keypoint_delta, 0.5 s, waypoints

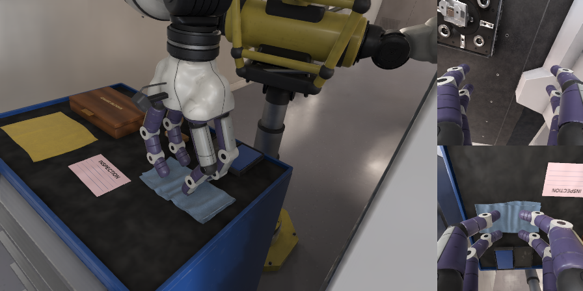R -28 372 478, 0 100 0, -76 0 65, 45, tips 30 -36 234, 29 35 233, -29 35 233, -29 -34 233. L 902 283 401, 0 100 0, -91 0 41, 202, tips 29 117 235, 29 -117 234, -29 -117 234, -29 117 234. Camera 417, 6 54 84, 99 -10 0

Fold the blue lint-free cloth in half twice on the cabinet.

R499501502495501506507501496t500505501i500497501m500497501r500502501 L500500500
